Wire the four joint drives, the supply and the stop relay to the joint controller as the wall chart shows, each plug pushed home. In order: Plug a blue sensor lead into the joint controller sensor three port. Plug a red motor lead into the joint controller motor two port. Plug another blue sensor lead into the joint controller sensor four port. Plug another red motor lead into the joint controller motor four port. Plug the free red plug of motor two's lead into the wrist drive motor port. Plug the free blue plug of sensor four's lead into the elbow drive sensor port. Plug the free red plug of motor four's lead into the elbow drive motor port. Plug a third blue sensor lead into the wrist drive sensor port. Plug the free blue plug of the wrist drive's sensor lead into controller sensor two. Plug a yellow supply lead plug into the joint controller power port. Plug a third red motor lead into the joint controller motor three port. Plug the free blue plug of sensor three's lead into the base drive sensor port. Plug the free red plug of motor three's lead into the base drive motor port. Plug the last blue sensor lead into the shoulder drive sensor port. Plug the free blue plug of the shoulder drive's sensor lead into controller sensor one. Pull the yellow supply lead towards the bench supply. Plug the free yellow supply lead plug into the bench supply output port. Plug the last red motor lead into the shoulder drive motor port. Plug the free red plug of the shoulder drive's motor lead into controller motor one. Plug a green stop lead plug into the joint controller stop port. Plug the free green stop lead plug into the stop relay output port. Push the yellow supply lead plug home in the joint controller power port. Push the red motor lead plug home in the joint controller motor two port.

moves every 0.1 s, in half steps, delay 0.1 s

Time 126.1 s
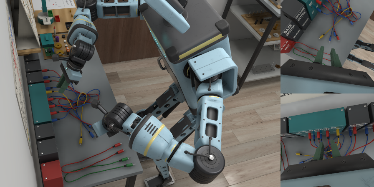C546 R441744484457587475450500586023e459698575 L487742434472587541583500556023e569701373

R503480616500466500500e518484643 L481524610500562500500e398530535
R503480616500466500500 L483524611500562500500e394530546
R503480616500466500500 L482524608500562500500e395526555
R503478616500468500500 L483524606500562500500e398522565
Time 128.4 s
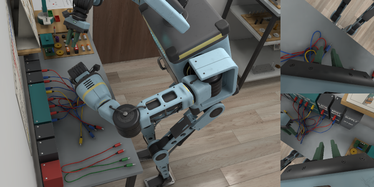C546 R442734540476587456412499547023e487690635 L479766492525594525570500429026e514713418

L504536499487498512500e499500504
L504534501
L502526501
L500516500
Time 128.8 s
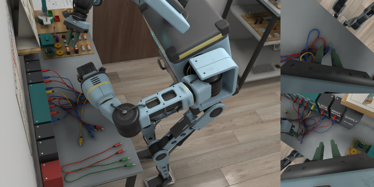C546 R442734540476587456412499547023e487690635 L480773492517597518571500430026e514714419

hold
hold
L500500500500500500474
hold
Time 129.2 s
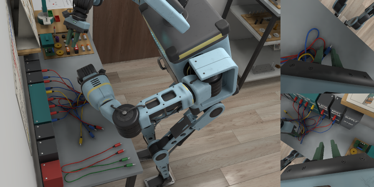C546 R442734540476587456412499547023e487690635 L480774492517597518571500430026e514714419

hold
hold
hold
hold
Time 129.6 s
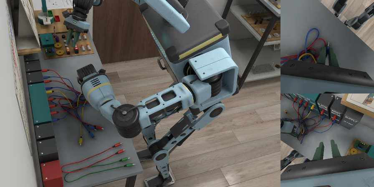C546 R442734540476587456412499547023e487690635 L480774492517597518571500430011e514714419

hold
hold
hold
L500480500499486502500
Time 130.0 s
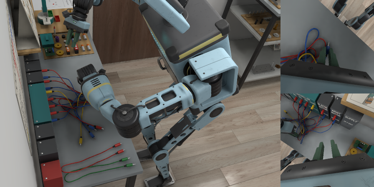C546 R442734540476587456412499547023e487690635 L480774492517597518571500430011e514714419

L500458500499470502500
L498438493500452500500
L496428482503436499500
L488438451504422499500e531476437
